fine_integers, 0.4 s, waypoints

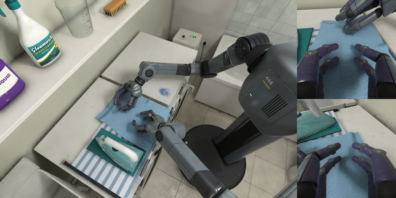R 691 -332 56, 74 31 -60, 39 -92 0, 30, tips 22 -24 176, 22 25 176, -22 25 176, -22 -25 176. L 600 -215 34, 46 -67 -58, -82 -57 0, 45, tips 22 32 176, 22 -32 176, -22 -32 176, -22 32 176. Camera 683 194 909, -17 -52 -84, -96 29 1
69066,-33188,5582,-26125,-5282,-13056,2984,2211,-2439,17637,2211,2465,17600,-2211,2487,17578,-2211,-2473,17620,59963,-21518,3381,21908,-11450,11252,4502,2211,3207,17553,2211,-3215,17600,-2211,-3220,17588,-2211,3212,17614

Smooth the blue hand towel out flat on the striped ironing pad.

71134,-28259,4009,-26128,-5290,-13063,2968,2211,-2475,17651,2211,2433,17632,-2211,2495,17608,-2211,-2513,17648,59991,-21468,2960,21940,-11452,11208,4535,2211,3210,17547,2211,-3245,17582,-2211,-3511,17657,-2211,3641,17751
